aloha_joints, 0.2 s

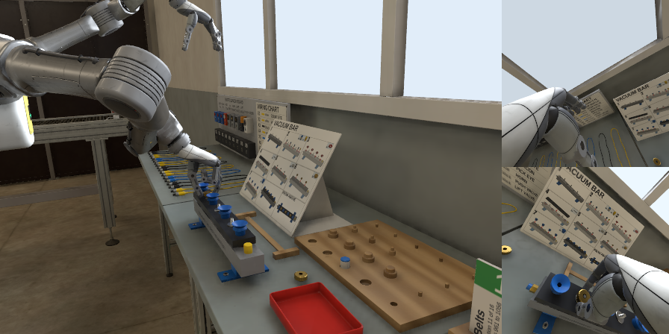R joints 52 75 -87 136 21 -79 111, 519 -309 94, 0 -1 -100, 93 -37 0, 10, tips 16 33 134, 16 71 135, 7 47 71, -11 45 63. L joints 110 37 -67 71 -103 89 -123, 673 -30 507, 0 0 -100, -100 0 0, 104, tips 9 10 133, 25 -112 135, 6 -113 135, -11 -113 131. Torso joints 770. Camera 86 -1242 415, 51 82 -24, 84 -54 -5
[1.920, 0.638, -1.169, 1.237, -1.792, 1.560, -2.140, 1.00, 0.009, 0.010, 0.133, 0.025, -0.112, 0.135, 0.006, -0.113, 0.135, -0.011, -0.113, 0.131, 0.906, 1.305, -1.522, 2.371, 0.361, -1.378, 1.946, 0.10, 0.016, 0.033, 0.134, 0.016, 0.071, 0.135, 0.007, 0.047, 0.071, -0.011, 0.045, 0.063, 0.770]

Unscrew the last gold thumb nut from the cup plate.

[1.919, 0.639, -1.170, 1.235, -1.793, 1.559, -2.141, 1.00, 0.009, 0.010, 0.133, 0.025, -0.112, 0.135, 0.006, -0.113, 0.135, -0.011, -0.113, 0.131, 0.883, 1.427, -1.541, 2.333, 0.276, -0.963, 1.613, 0.00, 0.017, 0.043, 0.131, 0.018, 0.060, 0.132, 0.007, 0.047, 0.068, -0.011, 0.046, 0.060, 0.770]
